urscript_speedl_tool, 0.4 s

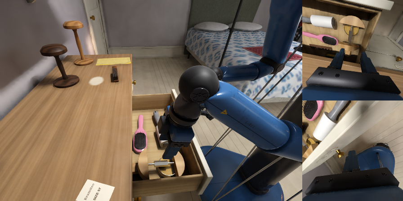R 204 488 495, -30 93 -22, 30 31 90, 0. L 50 362 246, -20 98 4, 10 6 -99, 50. Camera 560, 1 61 79, 100 -1 0

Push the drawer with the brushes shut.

speedl(in_tool([0.010, -0.004, 0.004, 0.00, 0.00, 0.00]), a=5) # right
rq_move(255) # right
speedl(in_tool([0.000, 0.000, 0.000, 0.00, 0.00, 0.00]), a=5) # left
rq_move(118) # left
